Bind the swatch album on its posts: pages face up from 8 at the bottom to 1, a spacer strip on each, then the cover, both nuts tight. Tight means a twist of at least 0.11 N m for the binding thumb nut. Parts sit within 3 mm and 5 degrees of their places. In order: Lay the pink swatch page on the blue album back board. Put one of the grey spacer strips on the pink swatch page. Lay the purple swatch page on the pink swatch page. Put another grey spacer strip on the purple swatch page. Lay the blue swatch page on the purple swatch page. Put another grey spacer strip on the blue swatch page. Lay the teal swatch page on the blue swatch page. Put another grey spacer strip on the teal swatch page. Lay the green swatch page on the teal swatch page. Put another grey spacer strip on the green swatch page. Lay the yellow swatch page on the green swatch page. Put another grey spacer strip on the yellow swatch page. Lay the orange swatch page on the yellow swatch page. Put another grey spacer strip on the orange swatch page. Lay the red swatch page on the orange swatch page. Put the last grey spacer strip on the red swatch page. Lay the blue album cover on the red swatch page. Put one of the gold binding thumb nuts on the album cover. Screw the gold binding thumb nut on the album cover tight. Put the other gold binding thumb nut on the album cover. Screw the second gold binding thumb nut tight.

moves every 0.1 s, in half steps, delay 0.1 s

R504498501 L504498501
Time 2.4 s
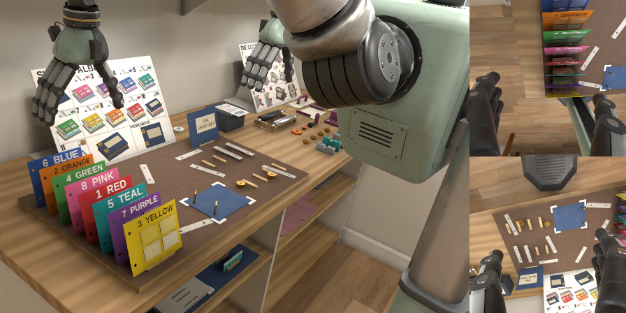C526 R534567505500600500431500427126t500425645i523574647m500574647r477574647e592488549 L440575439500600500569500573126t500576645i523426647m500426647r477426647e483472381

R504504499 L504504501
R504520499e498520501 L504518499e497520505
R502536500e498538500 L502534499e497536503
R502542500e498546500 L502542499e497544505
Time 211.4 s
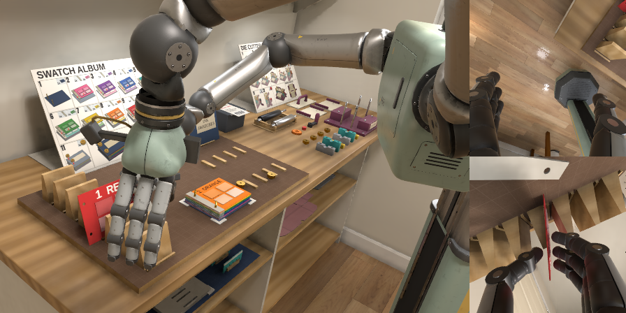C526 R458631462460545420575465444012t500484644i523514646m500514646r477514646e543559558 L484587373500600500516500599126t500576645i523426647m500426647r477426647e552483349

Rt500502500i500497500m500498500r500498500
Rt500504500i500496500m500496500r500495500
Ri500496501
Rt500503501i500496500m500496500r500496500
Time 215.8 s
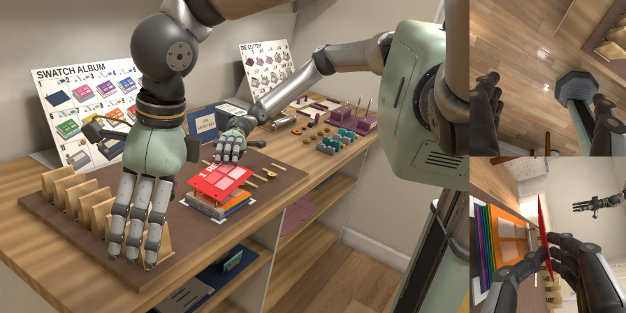C526 R515628505484507402486401496000t500492644i523507647m500508646r477507646e588567591 L484586373500600500516500599126t500576645i523426647m500426647r477426647e551483349

R502510499
R502510499
R504512499
R502510499
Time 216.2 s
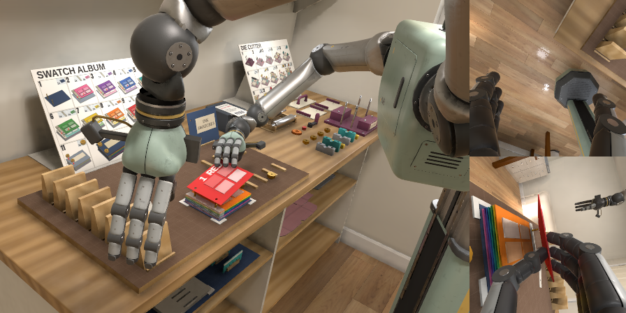C526 R515630505485508401483402495000t500492644i523507647m500508646r477507646e586567591 L484586373500600500516500599126t500576645i523426647m500426647r477426647e551483349

R502508499
R502506500
hold
hold
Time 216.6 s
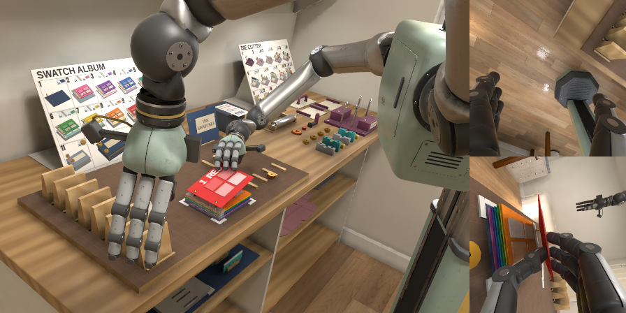C526 R515632505485508401483402495000t500492644i523507647m500508646r477507646e586568590 L484586373500600500516500599126t500576645i523426647m500426647r477426647e551483349

hold
R502500500506498499500
R502502500511498499500
R502506500515498499500
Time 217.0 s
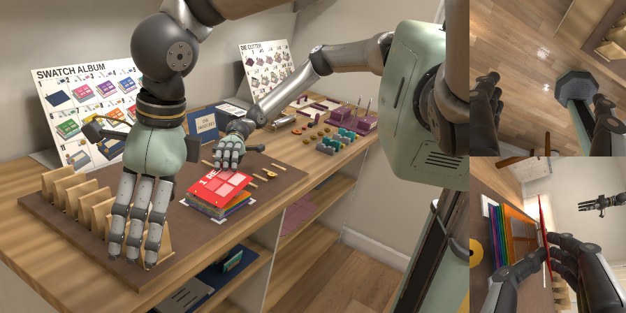C526 R515632505486511402483402492000t500492644i523507647m500508646r477507646e585568590 L484586373500600500516500599126t500576645i523426647m500426647r477426647e551483349

R503508503518496500500t500509496i500493497m500494497r500495498
R503508503514496501500t500502500i500499500m500499500r500499500
R501508502508498502500t500499500i500502500m500501500r500501500
R502506500508498500500t500499500i500502500m500502500r500501500
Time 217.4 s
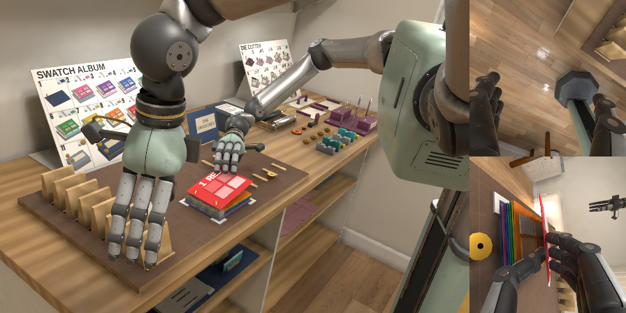C526 R515635505488520403484403482000t500491645i523507646m500508646r477507646e584563591 L484586373500600500516500599126t500576645i523426647m500426647r477426647e551483349

R502502500513498499500t500499500i500502500r500502500
R502500500523496498500t500498500m500502500
R502498499532496496500t500497500i500504500m500504500r500504500
R500498498538494495500t500493500i500507500m500506500r500506500
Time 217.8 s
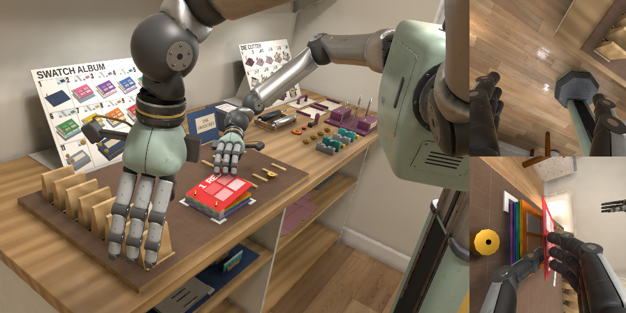C526 R515636505490533406483407469001t500490644i523509646m500509646r477509646e583559591 L484586373500600500516500599126t500576645i523426647m500426647r477426647e551483349

R502498499543494494500t500493500r500506500
R506496501543494494500e475446494
R510496509539494493500
R515494516532496494500
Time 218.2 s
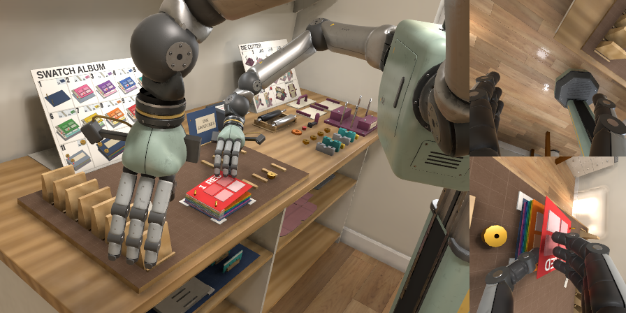C526 R516637506496560420481421441013t500484644i523515646m500515646r477514646e579548591 L484586373500600500516500599126t500576645i523426647m500426647r477426647e551483349

R514490518526498494500
R497480505528506488500
R471470485529516482500
R439462456534528478500
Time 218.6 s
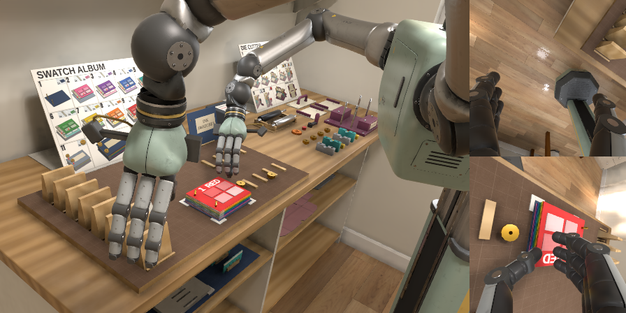C526 R516634509499576435474437427014t500483644i523515646m500515646r477515646e576541590 L484586373500600500516500599126t500576645i523426647m500426647r477426647e551483349

R417462434537538474500e385454414
R406470421539544475500e372454386
R404484423541546477500
R405500425539546483500
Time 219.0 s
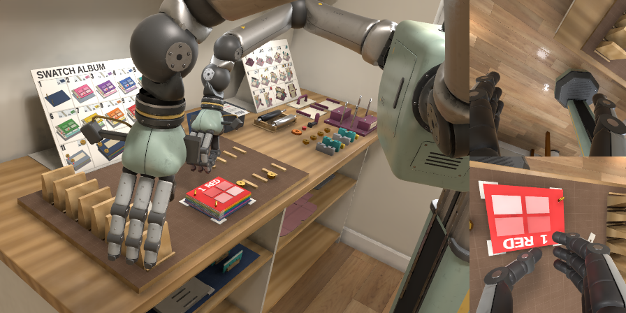C526 R497628495500591459443467425014t500483644i523515646m500515646r477515646e554532573 L484587373500600500516500599126t500576645i523426647m500426647r477426647e552483349

R405514427538548487500
R415528434535546490500
R428538441531540493500
R440546450528534497500
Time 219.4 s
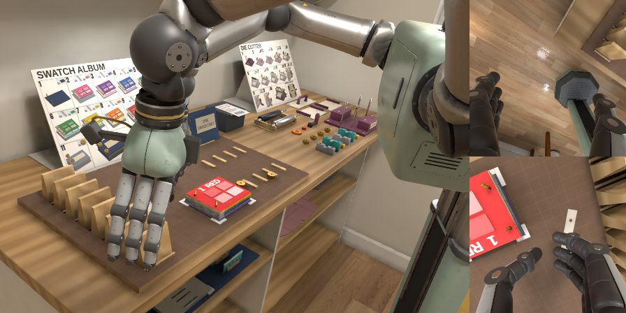C526 R477632480500599486417493444014t500483644i523515646m500515646r477515646e533531539 L484587373500600500517500599126t500576645i523426647m500426647r477426647e552483349

R457550465521528499500
R476544482514518501500
R493532496
R501518502
